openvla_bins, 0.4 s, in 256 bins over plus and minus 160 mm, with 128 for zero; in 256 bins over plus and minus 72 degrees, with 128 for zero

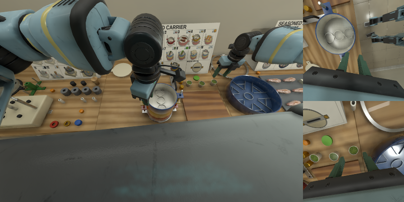R 424 -162 627, 0 49 87, 100 -5 3, 55. L -12 -9 374, 0 49 87, -37 81 -46, 27. Base. Head -6 60. Camera 555, 0 -50 -87

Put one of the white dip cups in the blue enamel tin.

128 128 128 128 128 128 128 74 118 132 128 121 115 64 128 128 128 128 128
